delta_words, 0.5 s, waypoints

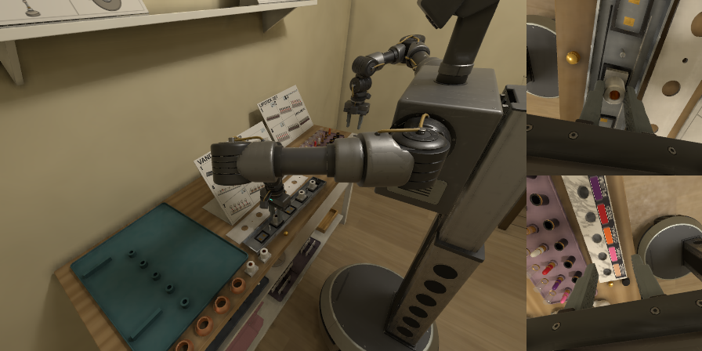R 430 541 1137, 0 100 0, 79 0 -61, 45. L 3 677 656, 1 100 0, -76 1 65, 26. Base. Camera 722, -4 59 81, 100 7 0

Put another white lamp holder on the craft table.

R right 0 L left 1 up 36 away 1 tipaway 0 close 6 B500500500
